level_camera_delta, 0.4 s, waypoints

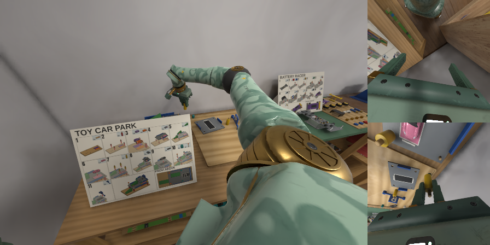R 8 381 660, 22 94 27, -81 2 59, 19. L -320 280 -24, 1 100 0, -58 0 -81, 110. Base. Head -54 39. Camera 543, 0 62 78, 100 0 0

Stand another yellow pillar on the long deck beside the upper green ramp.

R386498486500490500481 L500500500500500500500 B500500500
